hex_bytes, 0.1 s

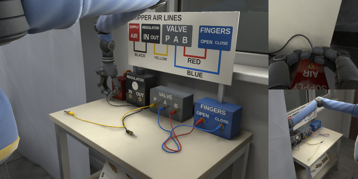R -132 410 1245, 2 100 3, -74 -1 68, 8, tips 0 -19 158, 15 8 162, -15 14 160. Camera 447, 0 29 96, 100 1 0

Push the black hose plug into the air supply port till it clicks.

800800800800800800FFF80081F7F08007E57EF8007EC7F2
